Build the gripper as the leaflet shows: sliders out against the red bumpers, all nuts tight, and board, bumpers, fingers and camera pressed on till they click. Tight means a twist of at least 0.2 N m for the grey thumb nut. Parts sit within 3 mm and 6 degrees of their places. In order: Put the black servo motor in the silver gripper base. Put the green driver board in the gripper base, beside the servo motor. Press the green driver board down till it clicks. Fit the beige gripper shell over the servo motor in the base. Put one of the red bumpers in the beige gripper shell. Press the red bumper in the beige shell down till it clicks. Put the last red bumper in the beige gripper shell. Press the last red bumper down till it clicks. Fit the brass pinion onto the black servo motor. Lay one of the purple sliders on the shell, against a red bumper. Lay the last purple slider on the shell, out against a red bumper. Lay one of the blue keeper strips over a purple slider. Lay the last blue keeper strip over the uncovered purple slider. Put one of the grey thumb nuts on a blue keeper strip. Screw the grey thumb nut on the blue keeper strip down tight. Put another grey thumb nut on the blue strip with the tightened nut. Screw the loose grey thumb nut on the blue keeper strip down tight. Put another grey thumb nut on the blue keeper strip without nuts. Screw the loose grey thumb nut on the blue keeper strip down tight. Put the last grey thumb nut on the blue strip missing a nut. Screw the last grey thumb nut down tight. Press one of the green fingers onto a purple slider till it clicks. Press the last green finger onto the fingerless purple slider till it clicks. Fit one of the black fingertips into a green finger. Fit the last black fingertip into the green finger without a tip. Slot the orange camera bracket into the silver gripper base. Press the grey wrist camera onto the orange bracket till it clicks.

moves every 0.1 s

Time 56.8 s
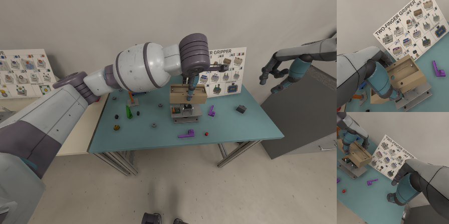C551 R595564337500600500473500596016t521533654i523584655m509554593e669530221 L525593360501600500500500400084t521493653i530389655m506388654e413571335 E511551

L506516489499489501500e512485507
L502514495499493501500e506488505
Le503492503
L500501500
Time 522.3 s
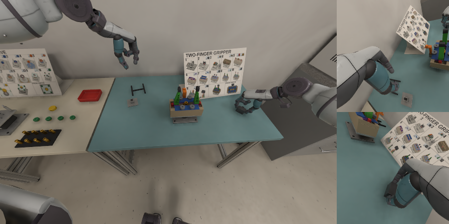C551 R614632367496600503429495570025t521526653i522587654m509554590e664553243 L455566379501600500441500419019t521469653i522414655m508446592e348513289 E511551

R500499500t501517497m500500496
R500497500m500500496
R500493500m500500496
R500489500m500500496
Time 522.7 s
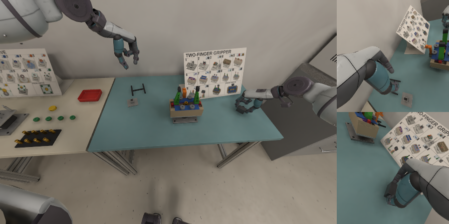C551 R614630367496600503429495570024t521526653i522587655m509554585e664552243 L455566379501600500441500419019t521469653i522414655m508446592e348513289 E511551

R499484500e501493499
R499479500500500501500m500500496e502490497
R500481500
R500491500m500500497
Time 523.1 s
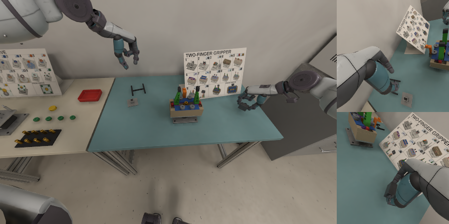C551 R614623367495600504429494570024t521526653i522587655m509554581e665549242 L455566379501600500441500419019t521469653i522414655m508446592e348513289 E511551

hold
Rm500501498
hold
R499499501500502500500
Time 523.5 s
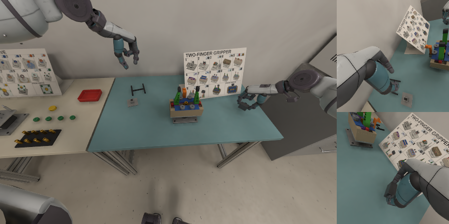C551 R614623367495600503429494570025t521526653i522587655m509555579e665549242 L455566379501600500441500419019t521469653i522414655m508446592e348513289 E511551

R491494506500508500500
R482489512500515500500
R475486515500519499500
R475486515500520499500
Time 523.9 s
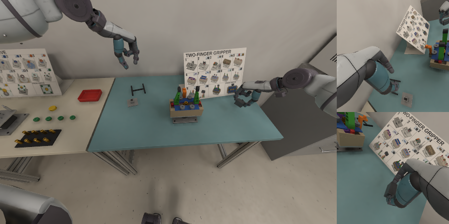C551 R607619371496600503445495583025t521526653i522587655m509555579e664547244 L455565379501600500441500419019t521469653i522414655m508446592e348513289 E511551

R475486515500520499500
R475486514500519500500
R474486513501519500500e494492517
R474486512501520500500e493492519
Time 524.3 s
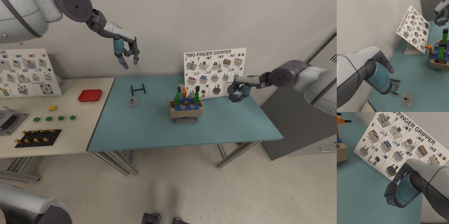C551 R597614377497600504469495595025t521526653i522587655m509555579e662545250 L455566379501600500441500419019t521469653i522414655m508446592e348513289 E511551

R473485512501520499500
R473487511500520499500
R472486511500520499500
R472486509500520500500
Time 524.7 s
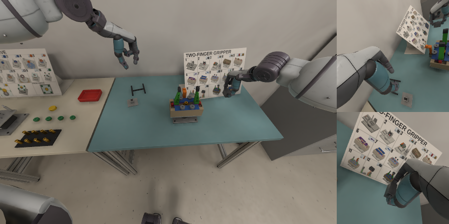C551 R586608381499600504497496600025t521526653i522587655m509555579e658543259 L455566379501600500441500419019t521469653i522414655m508446592e348513289 E511551

R472486508500519500500
R472486507500519499500e483496531
R471487506500520499500e480494534
R470487506499520499500e478494535
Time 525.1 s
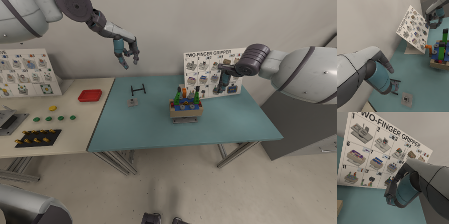C551 R575603384499600505524495597025t521526653i522587655m509555579e652542271 L455566379501600500441500419019t521469653i522414655m508446592e348513289 E511551

R470488505499520499500e476496536
R470487504499519499500e474495536
R470488502499520499500e473495535 L500500500
R470488501499520500500e471494534
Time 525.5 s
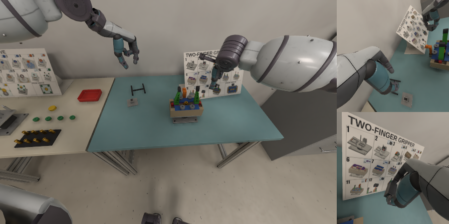C551 R563597385500600504550496587025t521526653i522587655m509555579e642540285 L455565379501600500441500419019t521469653i522414655m508446592e348513289 E511551

R470489500499520499500
R470489500499519499500
R469489499499519499500
R469490497499520499500e464494531
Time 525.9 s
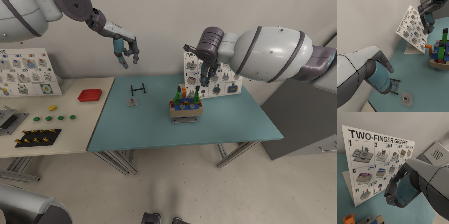C551 R551593385501600504571497570025t521526653i522587655m509555579e629539298 L455565379501600500441500419019t521469653i522414655m508446592e348513289 E511551

R469491495499520499500e462483530
R469491495499520500500e462471527
R469492494499519500500t502516497m500501499e460466525
R469493493499519500500e458464523
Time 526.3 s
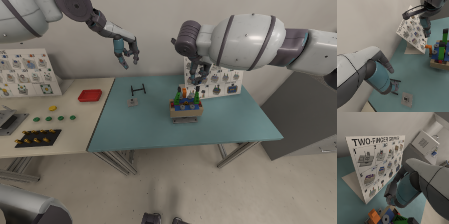C551 R539590383502600504588497548025t521526653i522587655m509556579e614530308 L455566379501600500441500419019t521469653i522414655m508446592e348513289 E511551

R469495492498520499500e457467521
R470497492498520500500e458470518
R471501491499519500500e460474515
R474504491499518500500e463482513
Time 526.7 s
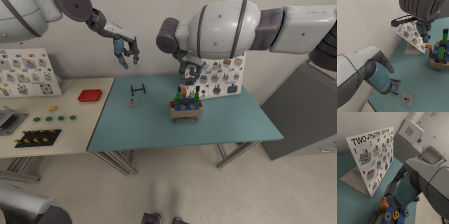C551 R527590379503600502597497522025t521526653i522587655m509556578e598518315 L455565379501600500441500419019t521469653i522414655m508446592e348513289 E511551

R481510493499515500500e470488510
R489513496499512500500e477491507
R496510498499507500500e487492503
hold
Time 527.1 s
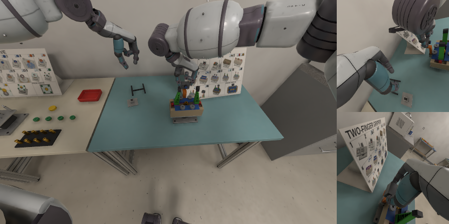C551 R523594377503600501600497507025t521526653i522587655m509556578e588514318 L455566379501600500441500419019t521469653i522414655m508446592e348513289 E511551

hold
hold
hold
R499500500500500501500e498496500
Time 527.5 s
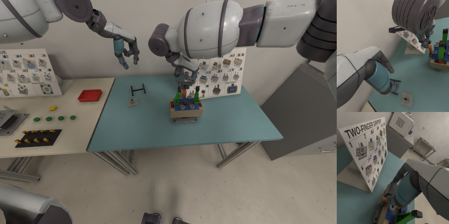C551 R523594377503600501600497508025t521526653i522587655m509556578e588514318 L455566379501600500441500419019t521469653i522414655m508446592e348513289 E511551

R499502500e498492499
R499502500e497491499
R500504499e495492500
R500503500
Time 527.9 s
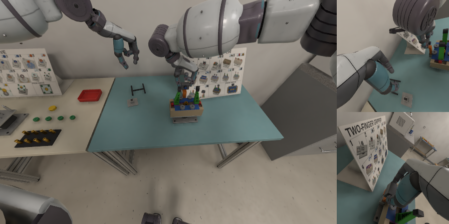C551 R523595377502600501600498508025t521526653i522587655m509556578e587510318 L455565379501600500441500419019t521469653i522414655m508446592e348513289 E511551

R500504500
hold
hold
hold
hold
